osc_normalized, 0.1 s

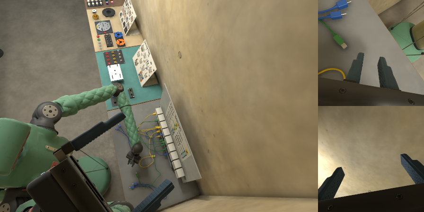R 636 -122 2211, 77 64 0, 59 -72 -36, 110. L 553 51 936, -25 -44 -86, -87 49 0, 28. Base. Camera 636 -172 2463, 9 45 -89, 100 -1 10

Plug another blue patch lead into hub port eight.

[0.000, 0.000, 0.000, 0.000, 0.000, 0.000, -1.00, 0.064, -0.100, 0.005, -0.001, -0.005, -0.184, 0.49, 0.000, 0.000, 0.000]
